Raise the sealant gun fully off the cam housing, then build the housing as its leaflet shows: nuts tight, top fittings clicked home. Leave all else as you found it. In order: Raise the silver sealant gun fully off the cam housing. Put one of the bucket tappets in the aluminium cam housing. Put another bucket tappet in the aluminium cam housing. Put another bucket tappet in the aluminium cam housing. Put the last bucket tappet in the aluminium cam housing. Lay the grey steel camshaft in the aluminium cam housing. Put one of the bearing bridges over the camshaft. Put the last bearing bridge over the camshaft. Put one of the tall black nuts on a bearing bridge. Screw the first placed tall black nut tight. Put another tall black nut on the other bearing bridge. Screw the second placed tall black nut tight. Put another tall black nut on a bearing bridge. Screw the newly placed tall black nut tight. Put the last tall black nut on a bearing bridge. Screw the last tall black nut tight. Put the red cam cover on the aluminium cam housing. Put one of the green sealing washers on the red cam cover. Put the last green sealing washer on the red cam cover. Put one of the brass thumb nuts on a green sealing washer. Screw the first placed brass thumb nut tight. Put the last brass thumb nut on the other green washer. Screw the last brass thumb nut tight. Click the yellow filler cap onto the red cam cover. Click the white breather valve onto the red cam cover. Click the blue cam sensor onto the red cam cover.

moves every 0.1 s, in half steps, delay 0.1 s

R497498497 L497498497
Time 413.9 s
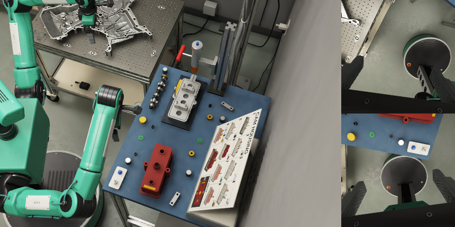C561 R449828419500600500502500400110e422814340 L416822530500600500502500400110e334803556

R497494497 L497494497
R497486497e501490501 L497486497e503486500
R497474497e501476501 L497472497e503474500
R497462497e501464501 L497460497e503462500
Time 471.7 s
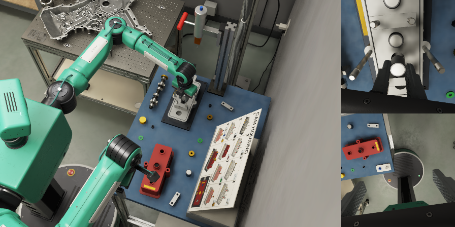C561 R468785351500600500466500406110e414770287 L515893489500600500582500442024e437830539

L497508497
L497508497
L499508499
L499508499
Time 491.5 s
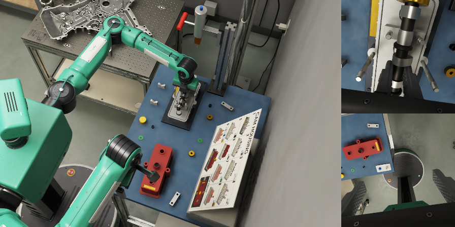C561 R468785351500600500466500406110e414770287 L517891494500600499594500466016e435830540

L497496494
L497500494501500499500
L497502497
L496502499
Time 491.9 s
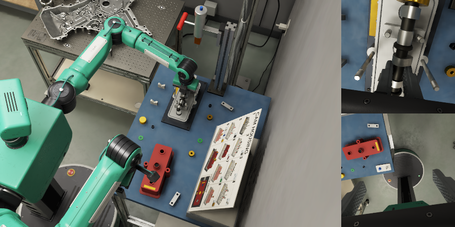C561 R468785351500600500466500406110e414770287 L517892493500600500594500465016e436831540

L496502499
L497504497
L499504499
L497504500
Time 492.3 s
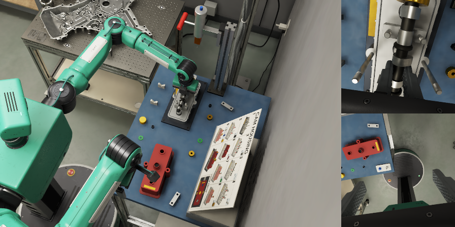C561 R468785351500600500466500406110e414770287 L517894493501600500594500465016e436831540

L497504500
L496504499
L497504497
L497502497
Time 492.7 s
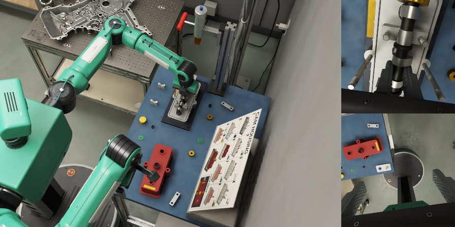C561 R468785351500600500466500406110e414770287 L517896493500600500594500465016e436831540

L496500499
L496494499
hold
hold
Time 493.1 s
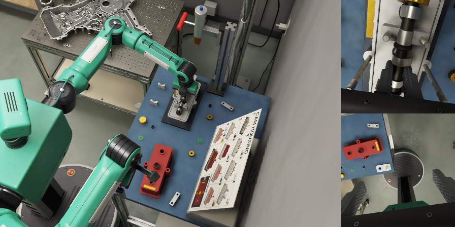C561 R468785351500600500466500406110e414770287 L517897493501600500594500466016e436831540

L496498499500500500515
L496498499500500500514
hold
hold
L500494500
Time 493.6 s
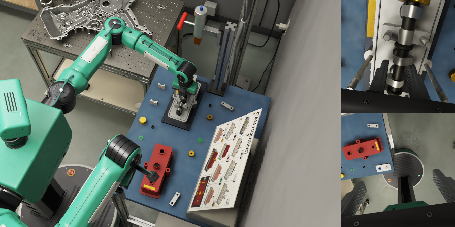C561 R468785351500600500466500406110e414770287 L516897493500600500594500466030e436831540

L500470500
L501440499
L506408500501502499500
L511388500503504500500
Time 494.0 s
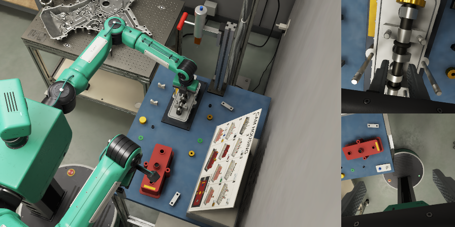C561 R468785351500600500466500406110e414770287 L517891493500600500594500466030e436831540

L528386500504506499500
Re503502503 L548404497506508497500e552488470
L576444494508512497500e570488454
L600482492511516497540
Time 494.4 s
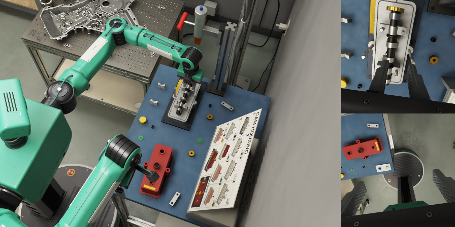C561 R468785351500600500466500406110e414770287 L523870493502600502592499462030e441829537

L603524490513518496540
L598548490513518493540
L595564492511516491532
L595570492510516493500
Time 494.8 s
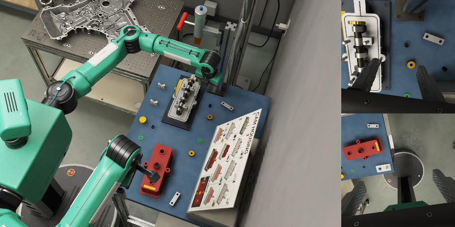C561 R469785351500600500466500406110e414770287 L544872492505599510587500451070e457829525

L590574491510516493500e563520430
L583576490510514493500e555522430
L561570493507510493500e541526445
L541566496506508494500e529526456
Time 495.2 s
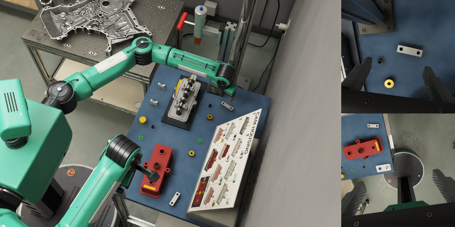C561 R468785351500600500466500406110e414770287 L563887490510598515581501442084e469833512

L518550498
L504534499
L499516499
hold
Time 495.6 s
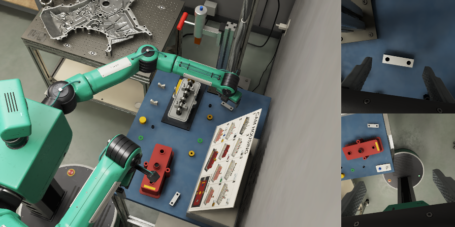C561 R468785351500600500466500406110e414770287 L569898489512598517579501439084e473837506

hold
hold
L496518499
L497538497
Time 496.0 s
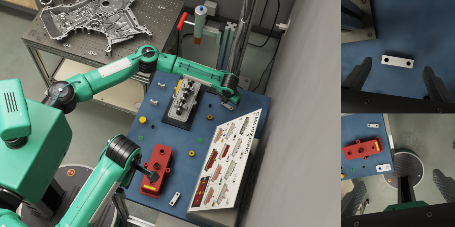C561 R468785351500600500466500406110e414770287 L570899489513598517579500439084e473837506

L497548497
L497542497499500499500
L496530499
L496520499
